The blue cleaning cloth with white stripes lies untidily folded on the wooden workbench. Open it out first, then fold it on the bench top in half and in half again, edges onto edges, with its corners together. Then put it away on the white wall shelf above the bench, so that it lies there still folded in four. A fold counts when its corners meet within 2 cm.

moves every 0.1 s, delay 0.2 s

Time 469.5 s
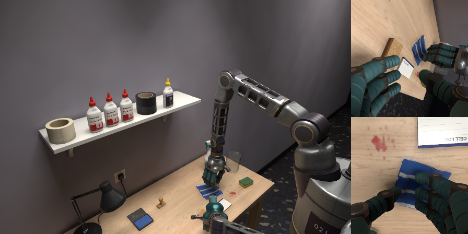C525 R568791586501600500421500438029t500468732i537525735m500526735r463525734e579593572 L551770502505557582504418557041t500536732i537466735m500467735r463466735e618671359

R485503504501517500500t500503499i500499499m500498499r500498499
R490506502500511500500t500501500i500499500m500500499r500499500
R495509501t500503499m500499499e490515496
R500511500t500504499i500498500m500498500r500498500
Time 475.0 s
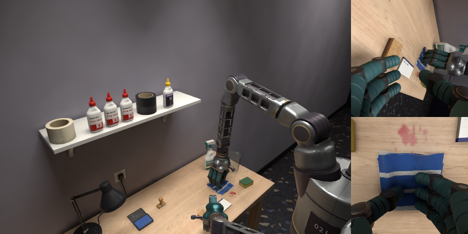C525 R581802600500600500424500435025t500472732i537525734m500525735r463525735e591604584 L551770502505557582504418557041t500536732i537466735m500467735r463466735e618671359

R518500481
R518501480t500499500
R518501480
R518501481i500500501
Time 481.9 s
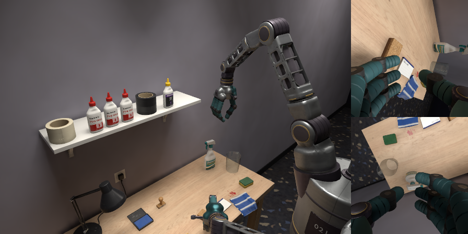C525 R584675628500600499407500464024t500472732i537525735m500525734r463525734e615528539 L551770502505557582504418557041t500536732i537466735m500467735r463466735e618671359

hold
L520506503497496500500
L538514507494491500500
L549519510493489501500
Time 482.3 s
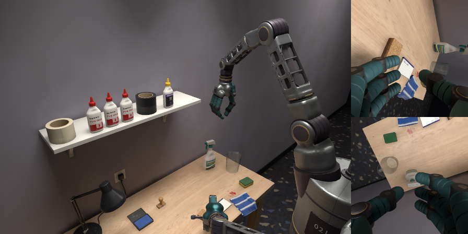C525 R583673630500600499407500464024t500472732i537525735m500525734r463525734e615528539 L551770502505557582504418557041t500536732i537466735m500467735r463466735e618671359

L548518508493489500500
L544518508493490499500
L538517509494491499500
L534517511494491498500
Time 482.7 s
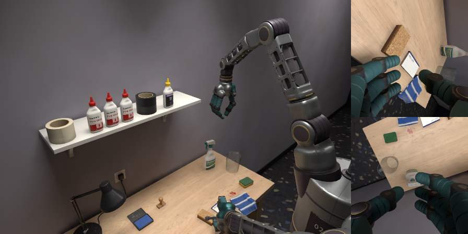C525 R583673630500600500407500464024t500472732i537525735m500525734r463525734e615528539 L567778505493564577495423564041t500536732i537466735m500467735r463466735e613656357

L531519511493489497500e473462570
L530520512491488497500e477469578
L530523514490487497500e482476586
L531525516490486497500e488486590
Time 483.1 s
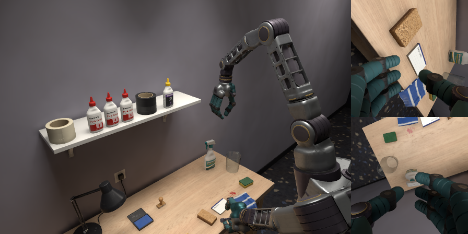C525 R582673630500600500407500464024t500472732i537525735m500525734r463525734e615528539 L581786509483569570483428567041t500536732i537466735m500467735r463466735e603640377

R502498500 L532526517490486497500e494492588
L528522513491488497500e500498577
L517512507494493499500e501496547
Le501495522
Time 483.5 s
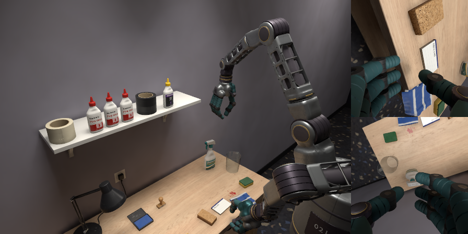C525 R583673630500600500407500464024t500472732i537525735m500525734r463525734e615528538 L593797514473578557466437570041t500536732i537466735m500467735r463466735e598635407

R502499497
hold
hold
R502499500 Lt500505500i500502501m500503501r500502501
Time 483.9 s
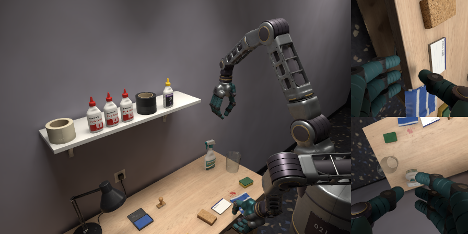C525 R583673630500600500407500464024t500472732i537525735m500525734r463525734e615528539 L597801515470581551461441571041t500536732i537466735m500467735r463466735e598635419

Lt500508502m500502501
Lm500502501
Lt500508502i500502501m500502501r500502501
Lt500508501i500502501m500502501r500502501
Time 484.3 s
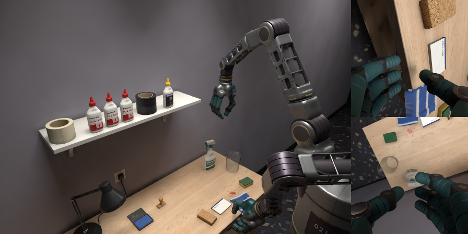C525 R583673630500600500407500464024t500472732i537525735m500525734r463525734e615528539 L596801515471581551461441571043t500539732i537467735m500468736r463467735e598634419

Lt500508501i500502501m500502501r500502501
Lt500508501i500502501m500503501r500502501
Lt500508501i500503500m500503500r500503500
Lt500508501i500504500m500504500r500503500
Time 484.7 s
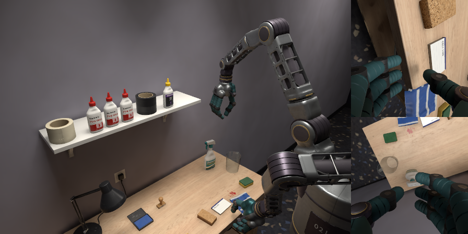C525 R583673630500600500407500464024t500472732i537525735m500525734r463525734e615528539 L596801515471581551461441571050t500548734i537469736m500470737r463469736e598634419

Lt500508501i500504500m500505499r500504500
Lt500508501i500504500m500505499r500504500
Lt500508500i500504499m500505499r500504499
L502500500t500508500i500505499m500505499r500505499
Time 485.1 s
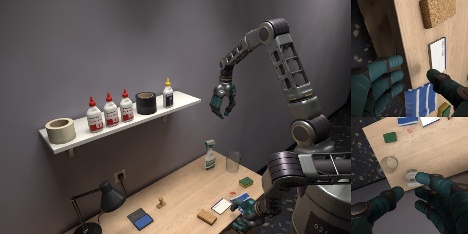C525 R583673630500600500407500464024t500472732i537525735m500525734r463525734e615528539 L596801515471581551461441571055t500557735i537473737m500474737r463472737e598634419

L503509501500497500500t500508500i500505499m500504499
L504519503500494500500t500508500i500504499m500504499r500504499
L505524504500493500500t500508500i500504499m500504499r500504499e504528513
L505525503500493500500t500508499i500504499m500504499r500504499e505528514
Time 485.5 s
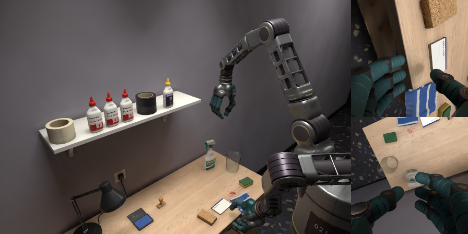C525 R583673630500600500407500464024t500472732i537525735m500525734r463525734e615528539 L597802516470581550460441571058t500566736i537478736m500480736r463478736e598636420

L505524503500493501500t500508499i500504499e506530513
L505523502500493501500t500508500r500503500e507530512
L503514501500495500500t500507500r500503500e505519509
Lt500506500e502506506
